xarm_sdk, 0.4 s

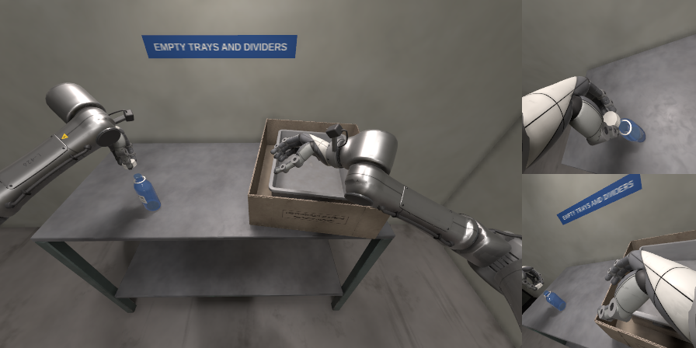R 589 -50 262, 2 82 -57, 100 -3 0, 54, tips 13 16 134, 25 86 135, 6 85 135, -11 86 131. L 665 407 204, -8 -10 -99, -88 -45 11, 27, tips 15 -26 134, 26 -67 135, 6 -71 135, -11 -63 131. Camera 140 0 604, 75 -1 -66, -1 -100 0
right.set_servo_cartesian([589.0, -49.6, 261.7, -179.6, -55.6, 88.1])
right.set_gripper_position(439)
right.move_thumb(12.9, 15.7, 134.0)
right.move_index(24.9, 85.6, 135.3)
right.move_middle(6.2, 85.4, 135.2)
right.move_ring(-11.3, 86.3, 131.2)
left.set_servo_cartesian([664.7, 407.0, 204.4, 173.5, -3.0, -62.6])
left.set_gripper_position(217)
left.move_thumb(14.6, -26.1, 133.7)
left.move_index(26.1, -66.6, 135.3)
left.move_middle(6.1, -71.1, 135.5)
left.move_ring(-11.3, -62.6, 131.4)

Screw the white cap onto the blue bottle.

right.set_servo_cartesian([589.0, -49.7, 261.7, -179.6, -55.6, 88.1])
right.set_gripper_position(443)
right.move_thumb(12.7, 16.0, 134.0)
right.move_index(24.8, 85.5, 135.4)
right.move_middle(6.1, 85.6, 135.2)
right.move_ring(-11.3, 86.2, 131.2)
left.set_servo_cartesian([668.8, 408.7, 177.9, 162.2, -8.8, -61.4])
left.set_gripper_position(99)
left.move_thumb(17.6, -63.1, 119.7)
left.move_index(22.0, -44.3, 126.3)
left.move_middle(5.8, -56.1, 128.9)
